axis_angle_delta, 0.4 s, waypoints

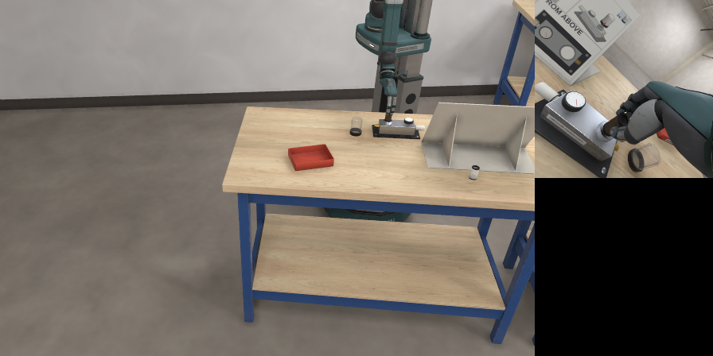R 268 478 963, 9 19 -98, 42 88 21, 23, tips 15 25 125, 22 63 126, 4 64 125. Base. Camera 1419 2080 1960, -28 -77 -58, -94 35 -1

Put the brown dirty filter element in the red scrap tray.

position: 3.1 0.7 3.8; rotation: 0.01 -0.07 -1.00 2.4; gripper: 0.7; thumb: 0.1 1.1 -0.2; index: -0.1 -0.8 -0.2; middle: 0.0 -0.3 -0.1
base: 0.0 0.0 0.0
